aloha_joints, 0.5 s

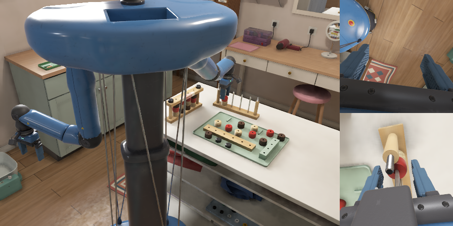R joints 43 47 40 0 -87 -83, 525 -626 884, 0 0 -100, 64 -76 0, 54. L joints 62 -9 118 0 -109 -102, 220 471 864, 0 0 -100, 64 77 0, 94. Torso joints 721. Base. Camera -1007 152 1768, 82 -23 -52, -26 -97 2
[1.074, -0.160, 2.055, 0.003, -1.896, -1.773, 1.00, 0.744, 0.814, 0.699, -0.001, -1.510, -1.444, 0.57, 0.721, 0.000, 0.000, 0.000]

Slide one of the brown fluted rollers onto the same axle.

[1.073, -0.160, 2.056, 0.002, -1.896, -1.772, 1.00, 0.747, 0.775, 0.950, -0.001, -1.725, -1.447, 0.57, 0.721, 0.000, 0.000, 0.000]
